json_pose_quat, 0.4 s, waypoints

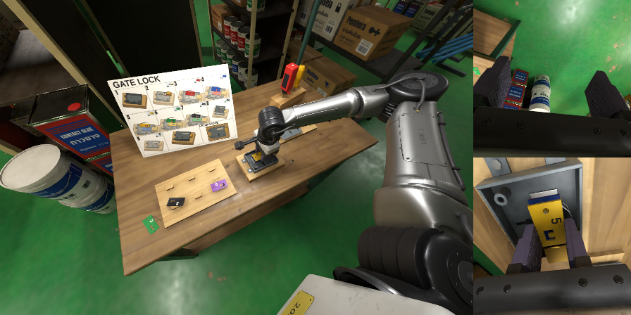R 413 -342 62, 3 -2 -100, 98 -21 4, 31. L 46 520 445, 0 0 -100, 0 100 0, 94. Base. Head -39 58. Camera 213 -43 581, 41 -34 -85, -64 -77 0
{"right": {"position": [0.413, -0.342, 0.062], "rotation": [0.019, 0.779, 0.626, 0.004], "gripper": 0.031}, "left": {"position": [0.046, 0.520, 0.445], "rotation": [0.000, 0.000, -1.000, 0.000], "gripper": 0.094}, "base": [0.000, 0.000, 0.000], "head": [-0.689, 1.014]}

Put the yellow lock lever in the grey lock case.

{"right": {"position": [0.413, -0.343, 0.055], "rotation": [0.024, 0.779, 0.626, 0.001], "gripper": 0.018}, "left": {"position": [0.046, 0.519, 0.444]}}
